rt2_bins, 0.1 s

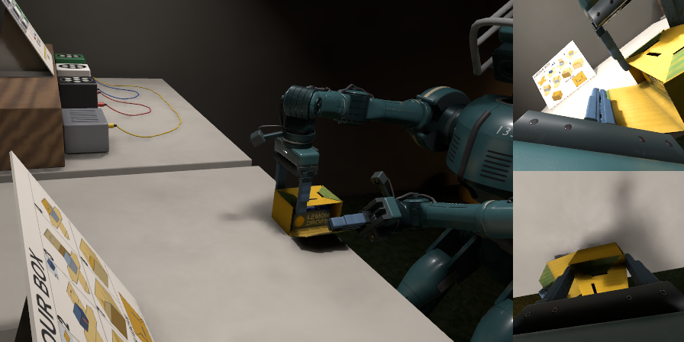R 598 -41 66, 0 -1 -100, 1 -100 1, 88. L 557 75 58, 100 0 0, 0 -64 -77, 1. Base. Camera 1059 760 474, -40 -85 -36, -92 39 9

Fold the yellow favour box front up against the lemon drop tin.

0 128 128 128 128 128 128 57 128 128 126 136 128 128 248 128 128 128
